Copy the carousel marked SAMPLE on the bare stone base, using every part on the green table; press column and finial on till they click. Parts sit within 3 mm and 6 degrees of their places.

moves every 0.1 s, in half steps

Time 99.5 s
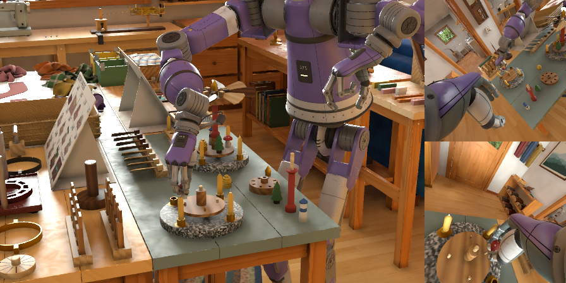C519 R480655604500600500467500406016t514531624i524560625m506564626r490543556e470583697 L578597591500600500600500506044t515483624i523424625m506424626r490460566e667555624

hold
R501480498502494501500
R502452496507486503500
R507420490516472508500t499512497i499497499m501490496
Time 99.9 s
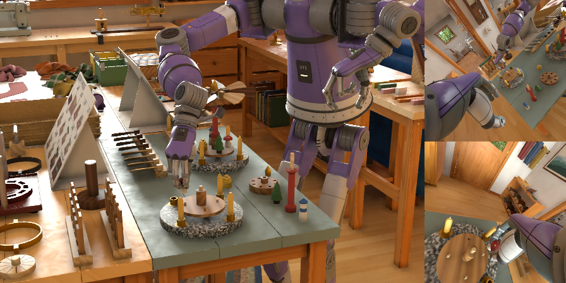C519 R480649604498600503473503404016t514531624i524559625m506564626r490543556e469580696 L578597591500600500600500506044t515483624i523424625m506424626r490460566e667555624

R514410489528456511500
R511460501533444515500
R501528518531442519500
R496572514526454516500e528518469
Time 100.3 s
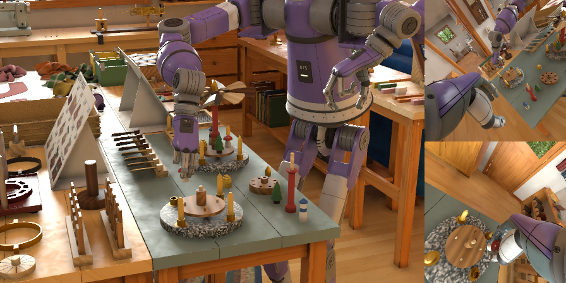C519 R481645606482596521509523403016t512531625i524559625m507565626r490543556e471572690 L578597591500600500600500506044t515483624i523424625m506424626r490460566e667555624

R499572497516470512500t502512497e536526466
R502558492506486507500e530528474
R502542496501494503500
R498522499
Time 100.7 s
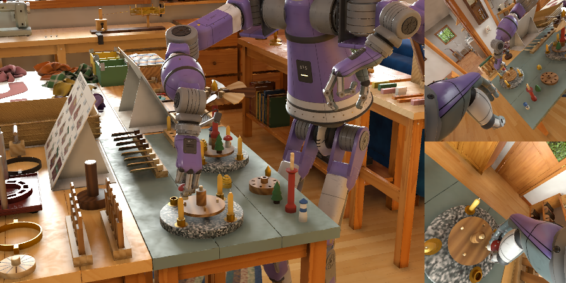C519 R481656605476594524518528406017t513531625i524559625m507565626r490543556e477577685 L578597591500600500600500506044t515483624i523424625m506424626r490460566e667555624

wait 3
R500500500
hold
hold
R502502501499500502500
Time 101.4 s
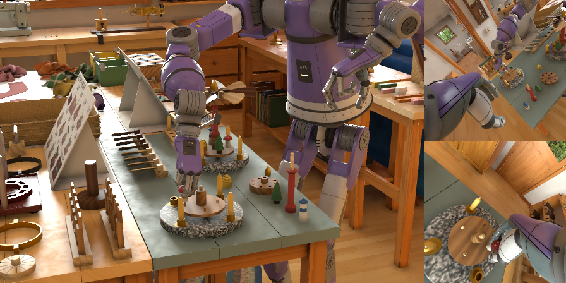C519 R481656605475594523518528406017t513531625i524559625m507565626r490543556e477577685 L578597591500600500600500506044t515483624i523424625m506424626r490460566e667555624

R503504499497500505500t503512497i499498500
R503504499497500507500
R502504501
R502506501
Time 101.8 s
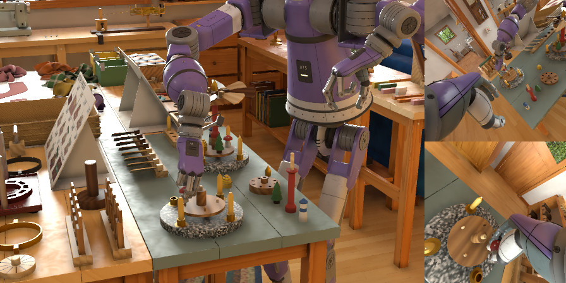C519 R481657605472594522517527405017t515531625i524560626m507565626r490543556e477577685 L578597591500600500600500506044t515483624i523424625m506424626r490460566e667555624

R500508500
R500506500
R500506500
R500506500
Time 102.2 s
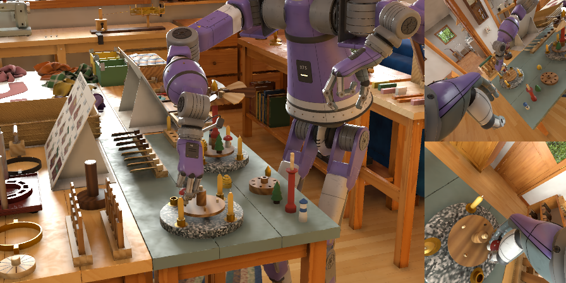C519 R481659605472594522517527405017t515531625i524560626m507565626r490543556e478578685 L578597591500600500600500506044t515483624i523424625m506424626r490460566e667555624

R500508500
R502510501
R502510501
R500508500
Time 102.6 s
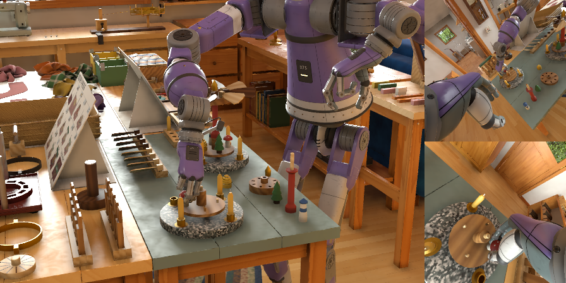C519 R481660605472594522517527405017t515531625i524560626m507565626r490543556e478579685 L578597591500600500600500506044t515483624i523424625m506424626r490460566e667555624

hold
hold
R500500500
hold
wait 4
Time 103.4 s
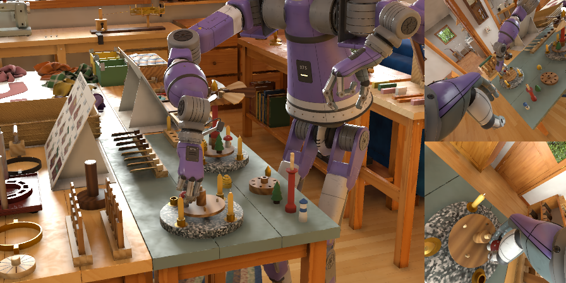C519 R481661605472594522517527405017t515531625i524560626m507565626r490543556e478580685 L578597591500600500600500506044t515483624i523424625m506424626r490460566e667555624

Rt500506499i499498500m499495498
R500500500500502500500t499500500i500499500m500499500
Rt500499500i500501500m500501500
Rt501499500i500502500m501502500
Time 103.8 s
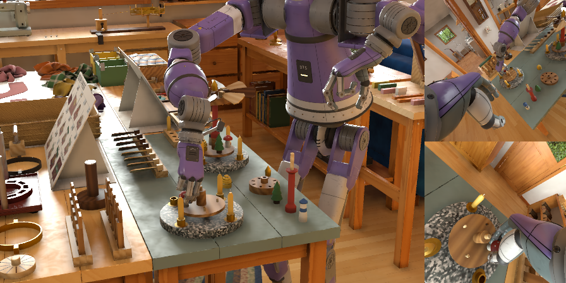C519 R481661605472594522516527405019t514529625i524561626m507565626r490543556e478580685 L578597591500600500600500506044t515483624i523424625m506424626r490460566e667555624

Rt501498500i500503500m500503500
Rt500498500i500504500m500503500
Rt500493499i500510499m500507499r500498504
R500490500t500489499i500514499m500511499r500499505
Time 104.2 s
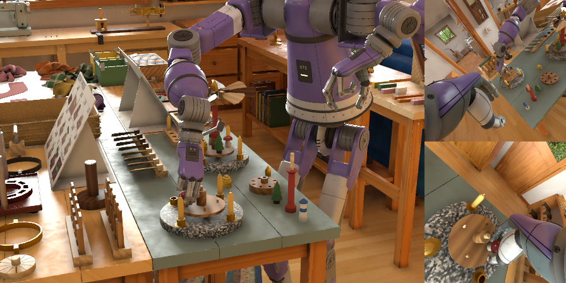C519 R481661605472594522516527405031t515524625i524568625m507571626r490542558e478580685 L578597591500600500600500506044t515483624i523424625m506424626r490460566e667555624

R500474500t500490500i499512500r500499505
R499460502m500505500r500499506
R497456505
R488446525500504500500r500499504
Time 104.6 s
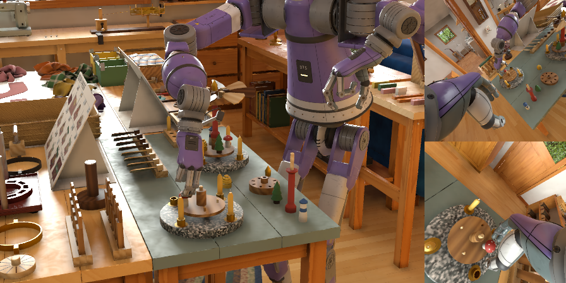C519 R481652606472594522516527405047t514516625i523578626m507578625r490540564e476576686 L578597591500600500600500506044t515483624i523424625m506424626r490460566e667555624

R478436552499510497500
R463438580497520497500e438454577
R454448600497530497500
R450458613497538497500
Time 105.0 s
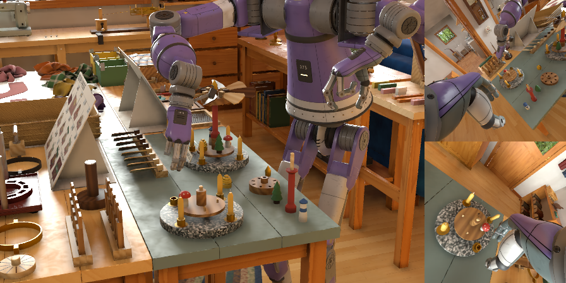C519 R473640623477595523500524403047t515516625i523578626m507578625r490540566e464567701 L578597591500600500600500506044t515483624i523424625m506424626r490460566e667554624

R450466618498544495500
R451472616496546494500
R450478618495550496500e476484614
R452482623495554497500e484486620
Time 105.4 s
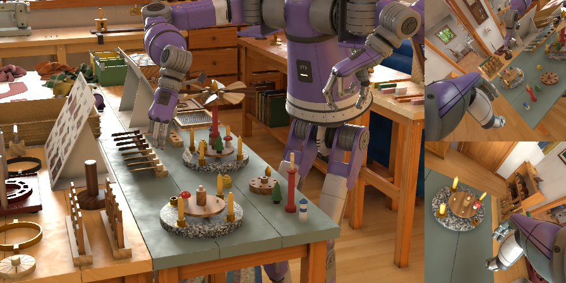C519 R463635648489596525468520407047t515516625i523578626m507578625r490540566e456564725 L578597591500600500600500506044t515483624i523424625m506424626r490460566e667554624

R456484623495554497500e494488618
R462488625495556497500e505492617
R462490625495558497500e514492617
R466492625494558499500e524492615
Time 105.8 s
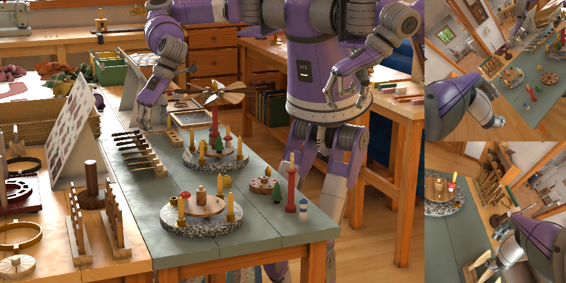C519 R455632673500598522434517426047t515516625i523578626m507578625r490540566e456562750 L578597591500600500600500506044t515483624i523424625m506424626r490460566e667554624

R469498629494560499500e532492612
R471496630492562503500
R473500629492562503500
R479500627494560504500
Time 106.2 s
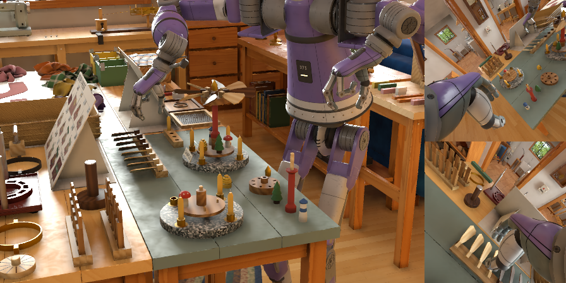C519 R449631700507599514408512462047t515516625i523578626m507578625r490540566e465560774 L578597591500600500600500506044t515483624i523424625m506424626r490460566e667555624

R483504627494560504500
R487506628496558505500
R493508634496560505500
R500510632496558505500e575482570
